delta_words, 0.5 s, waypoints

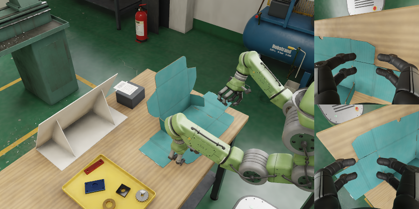R 362 954 1052, -31 92 -24, -81 -39 -44, 44, tips 18 -30 130, 18 30 131, -18 30 131, -18 -30 130. L 125 977 752, 19 96 22, -64 29 -71, 44, tips 18 30 131, 18 -30 131, -18 -30 131, -18 30 131. Base. Camera 1018, 0 67 74, 100 0 0

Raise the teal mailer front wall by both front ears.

R right 15 down 48 near 32 tipaway 6 ccw 18 tipright 3t500500500i500500500m500500500r500500500 L right 5 down 25 near 3 tipaway 0 open 1t500501500i500500500m500500500r500500501 B500500500
